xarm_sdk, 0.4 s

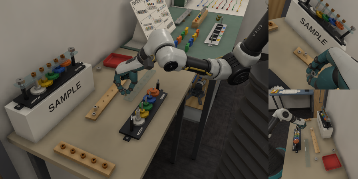R 446 -346 116, 7 0 -100, 86 -50 6, 3, tips 15 36 124, 25 53 125, 6 56 125, -10 42 56, -22 42 51. Base. Camera 605 302 608, -23 -77 -59, -96 28 0
arm.set_servo_cartesian([446.4, -345.7, 115.6, 176.7, -2.2, 60.1])
arm.set_gripper_position(28)
arm.move_thumb(14.8, 36.0, 123.9)
arm.move_index(24.6, 52.7, 125.1)
arm.move_middle(5.5, 55.6, 124.6)
arm.move_ring(-10.3, 42.0, 56.1)
arm.move_little(-21.8, 41.7, 50.8)
base.move(0.0, 0.0, 0.0)

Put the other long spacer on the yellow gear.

arm.set_servo_cartesian([401.6, -317.2, 115.1, 176.9, -2.2, 62.4])
arm.set_gripper_position(0)
arm.move_thumb(16.6, 46.8, 120.6)
arm.move_index(22.6, 46.3, 122.7)
arm.move_middle(5.5, 50.2, 122.1)
arm.move_ring(-10.5, 42.3, 56.0)
arm.move_little(-21.0, 40.9, 51.4)
base.move(0.0, -0.1, 0.0)
